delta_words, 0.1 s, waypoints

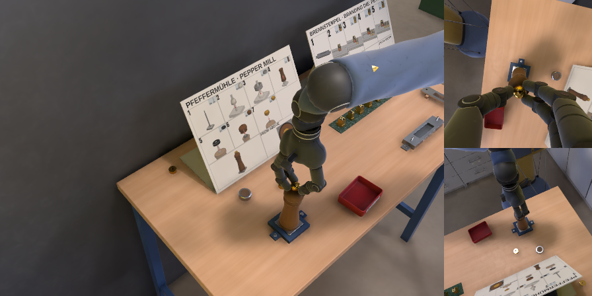R 175 848 664, 0 100 -1, -75 1 67, 14, tips 0 -19 175, 15 18 177, -15 17 177. Base. Camera 1034, -1 73 68, 100 1 0

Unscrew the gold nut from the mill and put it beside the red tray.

R up 1 away 1 tipaway 0 close 14t500521490i500483494m500485494 B500500500
